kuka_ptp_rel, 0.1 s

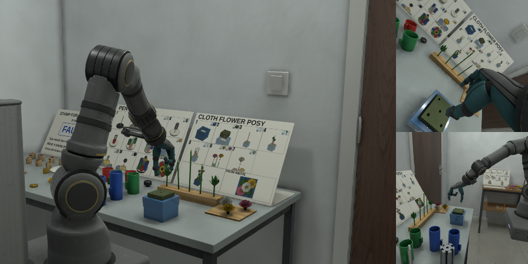R joints 30 13 55 114 -52 29 62, 499 148 145, 4 3 -100, 100 1 4, 38, tips 13 4 105, 13 73 106, 5 37 63. Torso joints 490. Base. Camera -529 -756 491, 79 59 -16, 61 -80 2

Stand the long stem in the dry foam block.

PTP_REL {A1 -3.09, A2 3.50, A3 -1.78, A4 -5.09, A5 -2.60, A6 2.07, A7 0.21}
GRIP(23.0)
SET_thumb({thumb_x 0.0, thumb_y 3.3, thumb_z 0.0})
SET_index({index_x 0.0, index_y -3.5, index_z 0.1})
